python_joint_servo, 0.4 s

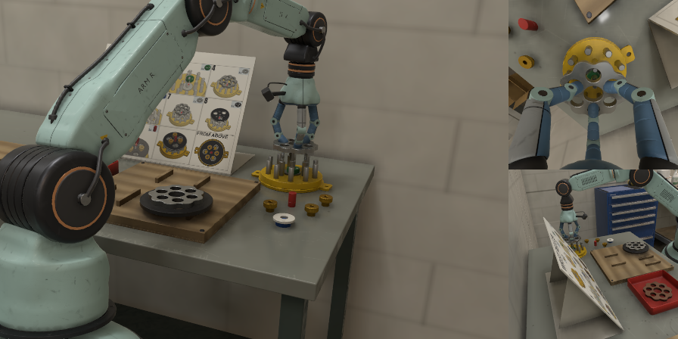R joints 38 35 59 7 77 -44, 481 -367 98, 0 0 -100, 100 8 0, 34, tips 0 -25 146, 22 13 146, -21 12 146. Torso joints 154. Base. Camera -703 -244 409, 95 -3 -31, -1 -100 6
arm.servo_j([0.663, 0.614, 1.026, 0.123, 1.343, -0.765])
arm.gripper.move(0.034)
arm.move_thumb(0.000, -0.025, 0.146)
arm.move_index(0.022, 0.013, 0.146)
arm.move_middle(-0.021, 0.012, 0.146)
torso.move(0.154)
base.move(0.000, 0.000, 0.000)

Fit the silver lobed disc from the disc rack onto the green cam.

arm.servo_j([0.662, 0.617, 1.043, 0.123, 1.322, -0.767])
arm.gripper.move(0.020)
arm.move_thumb(0.000, -0.003, 0.135)
arm.move_index(-0.005, -0.003, 0.130)
arm.move_middle(0.006, -0.003, 0.129)
